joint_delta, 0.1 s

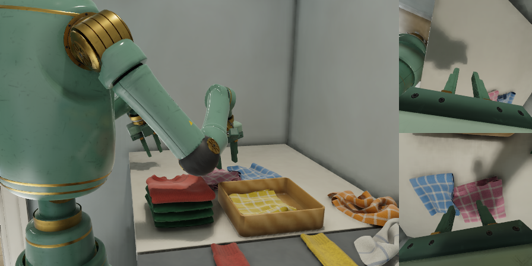R joints 35 26 -38 107 77 -123 1, 475 -161 869, 22 9 -97, -97 10 -21, 50. L joints 9 7 -37 128 47 -138 -19, 360 92 862, 35 -2 -94, 89 -30 34, 30. Torso joints 348. Base. Camera -233 -977 1222, 58 78 -24, 81 -59 1

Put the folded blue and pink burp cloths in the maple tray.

R571457484373566455491500 L500500500500501500500500 B500500500
